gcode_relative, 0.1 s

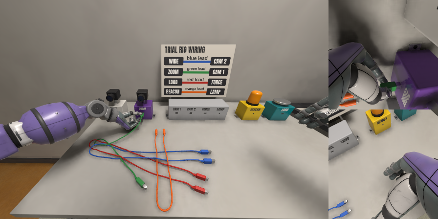R 418 -344 242, 5 66 -75, 61 -62 -50, 96, tips 15 -12 123, 21 106 124, 4 106 125, -13 107 122. L 687 133 52, 61 -79 -5, 5 -3 100, 0, tips 15 -37 124, 16 -59 126, 6 -45 62, -10 -44 56. Base. Camera 203 1 391, 85 1 -52, 1 -100 0

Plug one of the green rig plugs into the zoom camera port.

T2 G91 G1 X1.5 Y-0.3 Z1.2 A0.0 B0.0 C0.0 S0.0
T2 M100 (thumb) 0.4 -5.1 -3.0
T2 M100 (index) 0.7 4.6 -3.1
